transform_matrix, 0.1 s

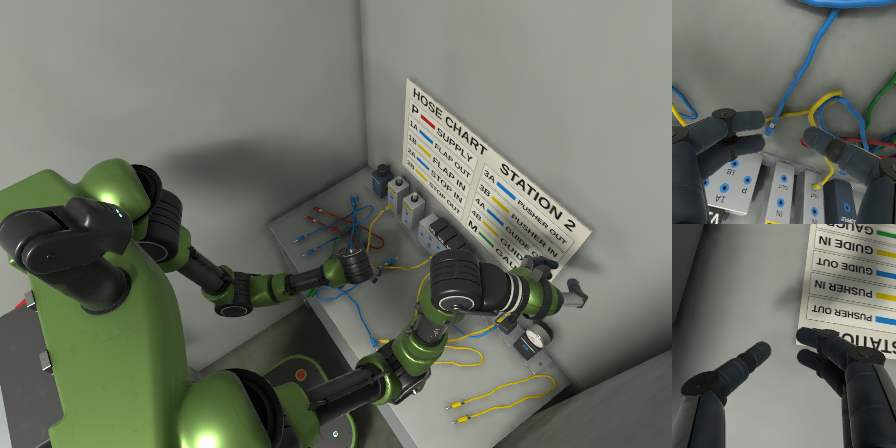R 645 -296 567, 82 0 -57, -15 97 -21, 24, tips 0 -21 145, 12 20 147, -12 20 147. L 501 111 79, 38 0 -93, -28 95 -12, 31, tips 0 25 130, 12 -24 130, -12 -23 130. Base. Camera 212 -380 1277, 22 48 -85, 83 -54 -10
right matrix: -0.554 -0.150 0.819 0.645 -0.260 0.966 0.001 -0.296 -0.791 -0.212 -0.574 0.567; gripper: 0.024; thumb: 0.000 -0.021 0.145; index: 0.012 0.020 0.147; middle: -0.012 0.020 0.147
left matrix: -0.883 -0.278 0.379 0.501 -0.301 0.954 -0.001 0.111 -0.361 -0.115 -0.925 0.079; gripper: 0.031; thumb: 0.000 0.025 0.130; index: 0.012 -0.024 0.130; middle: -0.012 -0.023 0.130
base: 0.000 0.000 0.000

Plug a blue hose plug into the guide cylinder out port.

right matrix: -0.554 -0.150 0.819 0.645 -0.259 0.966 0.002 -0.296 -0.791 -0.212 -0.574 0.567; index: 0.012 0.019 0.147
left matrix: -0.950 -0.179 0.257 0.513 -0.185 0.983 0.000 0.113 -0.253 -0.048 -0.966 0.072; gripper: 0.030; thumb: 0.000 0.024 0.129; index: 0.012 -0.023 0.130; middle: -0.012 -0.023 0.131
